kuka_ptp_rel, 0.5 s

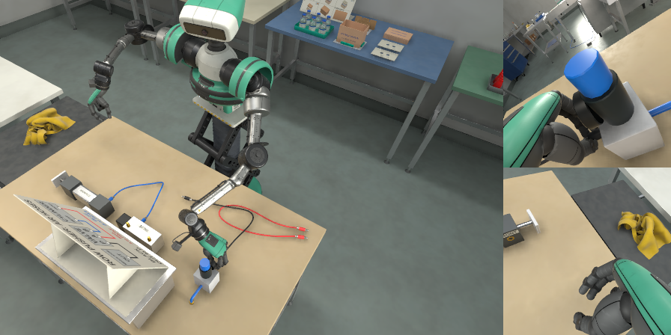R joints 37 84 -38 122 68 -75 93, 427 -324 206, -2 43 -90, 63 -70 -34, 25, tips 15 27 124, 24 67 125, 6 67 125, -10 40 66, -22 40 59. L joints 49 38 -43 55 14 -95 114, 533 499 48, 5 10 -99, 27 -96 -8, 7, tips 14 -36 125, 24 -58 126, 7 -57 125, -10 -43 56, -22 -42 50. Torso joints 324. Base. Camera 881 917 1184, -52 -42 -74, -66 75 4

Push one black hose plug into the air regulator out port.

R: PTP_REL {A1 0.17, A2 -0.67, A3 -0.01, A4 -0.44, A5 -0.26, A6 -0.47, A7 -0.20}
R: GRIP(24.9)
L: PTP_REL {A1 2.75, A2 -2.82, A3 -0.61, A4 -5.67, A5 -1.04, A6 1.86, A7 -1.00}
L: GRIP(0.0)
SET_base({forward -0.1, left 0.0, turn_left 0.05})
